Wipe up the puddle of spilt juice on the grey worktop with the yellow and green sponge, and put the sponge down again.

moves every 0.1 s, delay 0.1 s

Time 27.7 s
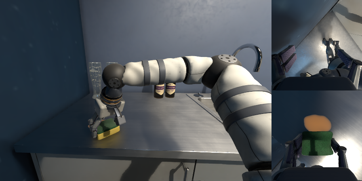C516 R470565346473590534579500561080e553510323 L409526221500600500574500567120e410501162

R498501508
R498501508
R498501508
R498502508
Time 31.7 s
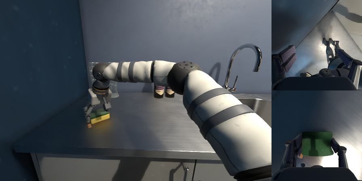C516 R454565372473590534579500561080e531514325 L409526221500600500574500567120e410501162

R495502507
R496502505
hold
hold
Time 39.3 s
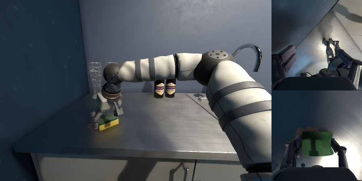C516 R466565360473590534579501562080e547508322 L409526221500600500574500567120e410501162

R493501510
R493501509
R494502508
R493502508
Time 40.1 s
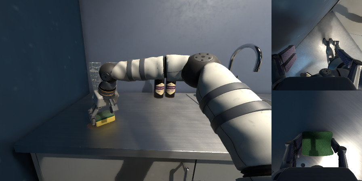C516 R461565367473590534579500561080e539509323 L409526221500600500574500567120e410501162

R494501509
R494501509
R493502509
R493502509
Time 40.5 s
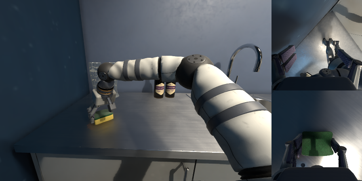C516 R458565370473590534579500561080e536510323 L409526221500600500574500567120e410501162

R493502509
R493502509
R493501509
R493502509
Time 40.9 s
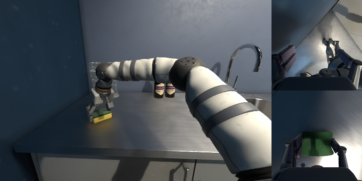C516 R456565373473590534579500561080e531512324 L409526221500600500574500567120e410501162

R493502509
R495501507
R497502504
hold
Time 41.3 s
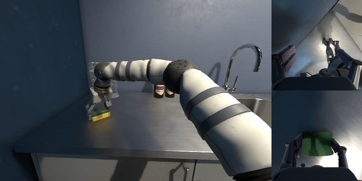C516 R454565376473590534579500561080e528513324 L409526221500600500574500567120e410501162

hold
hold
hold
hold
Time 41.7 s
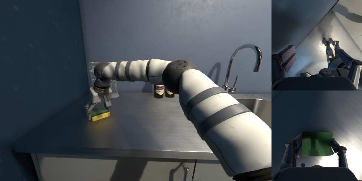C516 R454565376473590534579500561080e528513324 L409526221500600500574500567120e410501162

hold
hold
hold
hold
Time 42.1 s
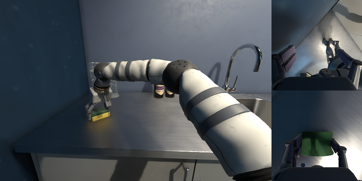C516 R454565376473590534579500561080e529513324 L409526221500600500574500567120e410501162

hold
hold
hold
hold
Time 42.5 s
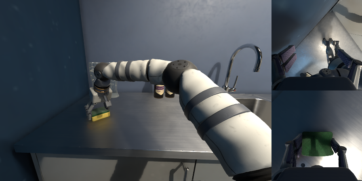C516 R454565376473590534579500561080e529513324 L409526221500600500574500567120e410501162

hold
hold
hold
hold
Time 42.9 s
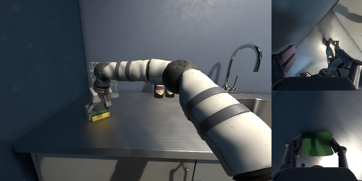C516 R454565376473590534579500561080e529513324 L409526221500600500574500567120e410501162

hold
hold
hold
hold
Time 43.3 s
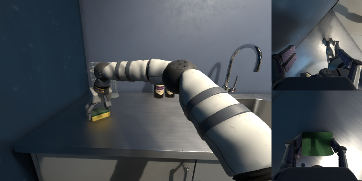C516 R454565376473590534579500561080e529513324 L409526221500600500574500567120e410501162

hold
hold
hold
hold
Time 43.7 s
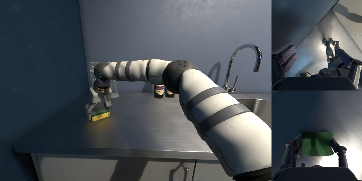C516 R454565376473590534579500561080e529513324 L409526221500600500574500567120e410501162

hold
hold
hold
hold
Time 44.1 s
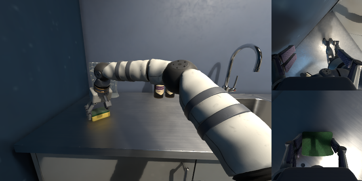C516 R454565376473590534579500561080e529513324 L409526221500600500574500567120e410501162

hold
hold
hold
hold
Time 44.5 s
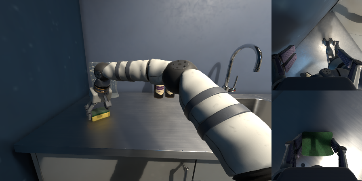C516 R454565376473590534579500561080e529513324 L409526221500600500574500567120e410501162

hold
hold
hold
hold
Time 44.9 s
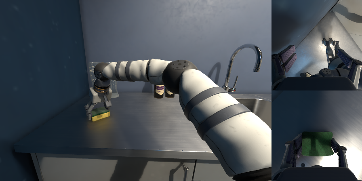C516 R454565376473590534579500561080e529513324 L409526221500600500574500567120e410501162

hold
hold
hold
hold
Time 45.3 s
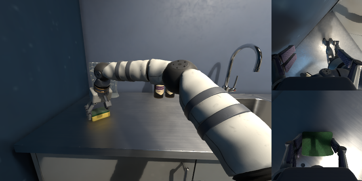C516 R454565376473590534579500561080e529513324 L409526221500600500574500567120e410501162

hold
hold
hold
hold
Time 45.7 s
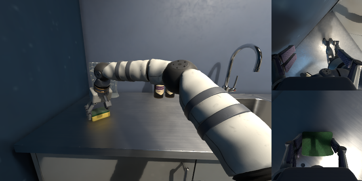C516 R454565376473590534579500561080e529513324 L409526221500600500574500567120e410501162

hold
hold
hold
hold
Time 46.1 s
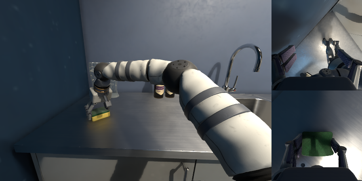C516 R454565376473590534579500561080e529513324 L409526221500600500574500567120e410501162

hold
hold
hold
R500496501
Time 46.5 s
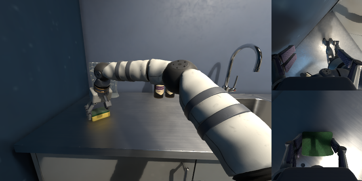C516 R454565376473590534579500561080e529513324 L409526221500600500574500567120e410501162

R500492502
R503487503
R507485505
R513485509
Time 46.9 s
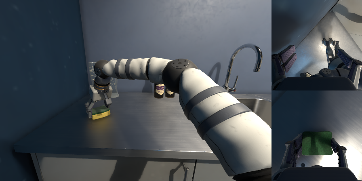C516 R455560377473590534579500561079e529512323 L409526221500600500574500567120e410501162

R518489513
R524493518
R529497521
R533499524
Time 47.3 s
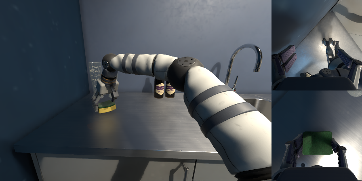C516 R463556383473590534579501562079e534512324 L409526221500600500574500567120e410501162

R536500526
R536501527e515510506
R535502527e512511506
R532504525e508510505
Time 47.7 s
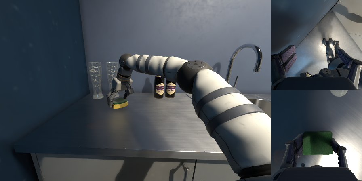C516 R481557396473590534579501562079e541516326 L409526221500600500574500567120e410501162

R529506522e507509504
R523510517
R517509513
R512509509
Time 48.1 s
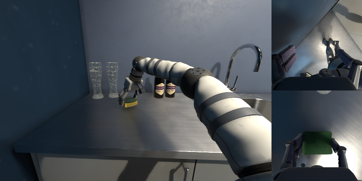C516 R491560404473590534579501562079e543519328 L409526221500600500574500567120e410501162

R507510506
R503508503
R501507501
R500505500
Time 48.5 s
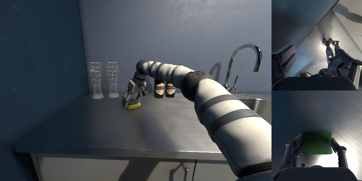C516 R493563405473590534579500562080e544521329 L409526221500600500574500567120e410501162

R500504500
R500503500
R500503500
R500502500
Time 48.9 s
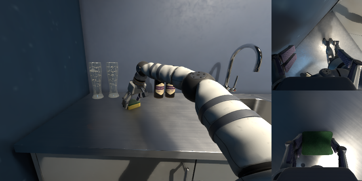C516 R493564406473590534579500561080e545521329 L409526221500600500574500567120e410501162

hold
hold
hold
hold
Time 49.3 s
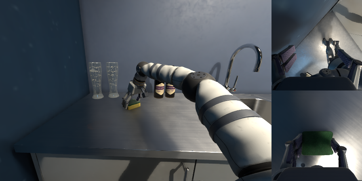C516 R493565406473590535579500561080e545521329 L409526221500600500574500567120e410501162

R500501500500500500540
hold
hold
hold
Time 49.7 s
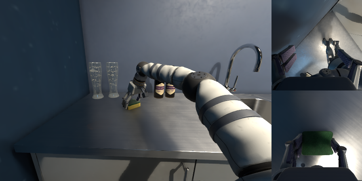C516 R493565405473590535579500561080e545521329 L409526221500600500574500567120e410501162

hold
hold
hold
hold
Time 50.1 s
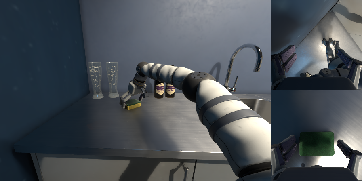C516 R493565405473590535579500561120e545521329 L409526221500600500574500567120e410501162

hold
hold
R501497499
R502492497
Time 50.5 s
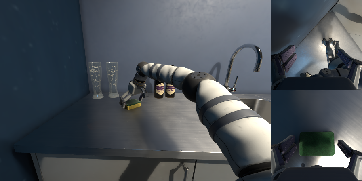C516 R493564405473590535579500561120e545521329 L409526221500600500574500567120e410501162

R504486495
R506481493
R509476490
R511472487
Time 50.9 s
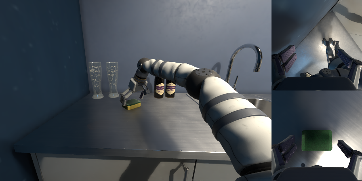C516 R496556402473590535579500561120e549517327 L409526221500600500574500567120e410501162

R513470484
R514470482
R516471481e519491492
R517472479e520494493
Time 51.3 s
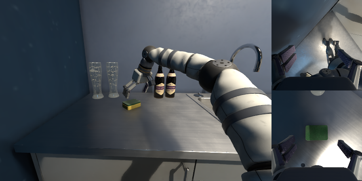C516 R502543395473590535579500561120e557512323 L409526221500600500574500567120e410501162

R517477480499500499500e518498494
R515481482e515501496
R511487487e511503498
R507491491e506502499
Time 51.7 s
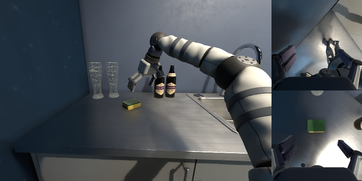C516 R508534387473590535579500561120e565511321 L409526221500600500574500567120e410501162

R504496495
hold
hold
hold
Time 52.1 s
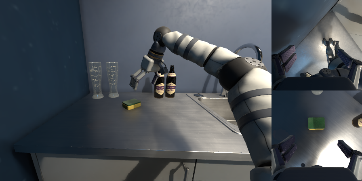C516 R509533386473590535579500561120e565512321 L409526221500600500574500567120e410501162

hold
R500500500
hold
hold
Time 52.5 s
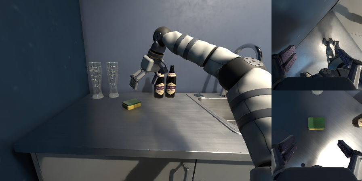C516 R509533386473590534579500561120e565512321 L409526221500600500574500567120e410501162

hold
hold
hold
hold
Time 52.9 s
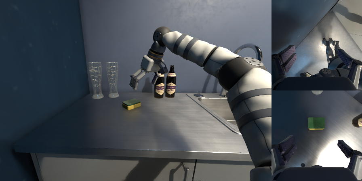C516 R509533386473590534579500561120e565512321 L409526221500600500574500567120e410501162

hold
hold
hold
hold
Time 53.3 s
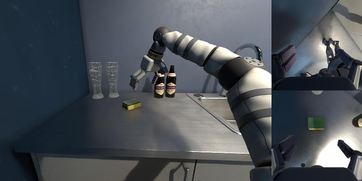C516 R509533386473590534579500561120e565512321 L409526221500600500574500567120e410501162

hold
hold
hold
hold
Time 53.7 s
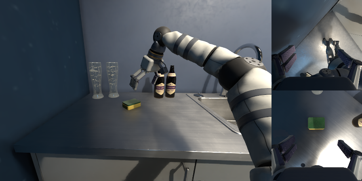C516 R509533386473590534579500561120e565512321 L409526221500600500574500567120e410501162

hold
hold
hold
hold
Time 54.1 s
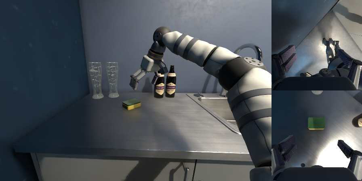C516 R509533386473590534579500561120e565512321 L409526221500600500574500567120e410501162

hold
hold
hold
hold
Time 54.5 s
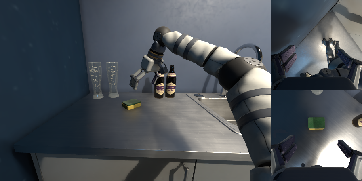C516 R509533386473590534579500561120e565512321 L409526221500600500574500567120e410501162

hold
hold
hold
hold
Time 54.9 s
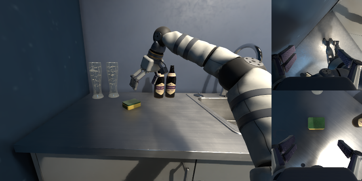C516 R509533386473590534579500561120e565512321 L409526221500600500574500567120e410501162

hold
hold
hold
hold
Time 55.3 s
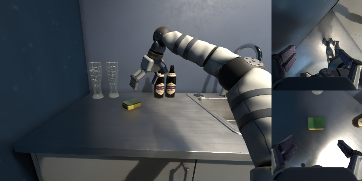C516 R509533386473590534579500561120e565512321 L409526221500600500574500567120e410501162

hold
hold
hold
hold
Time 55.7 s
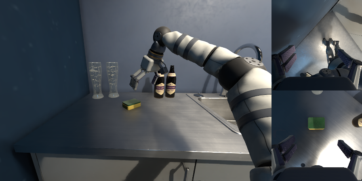C516 R509533386473590534579500561120e565512321 L409526221500600500574500567120e410501162

hold
hold
hold
hold
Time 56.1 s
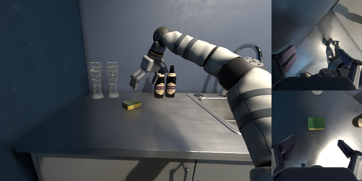C516 R509533386473590534579500561120e565512321 L409526221500600500574500567120e410501162

hold
hold
hold
hold
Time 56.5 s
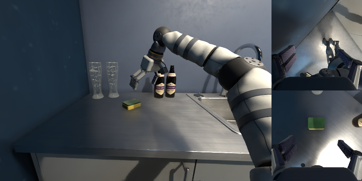C516 R509533386473590534579500561120e565512321 L409526221500600500574500567120e410501162

hold
hold
hold
hold
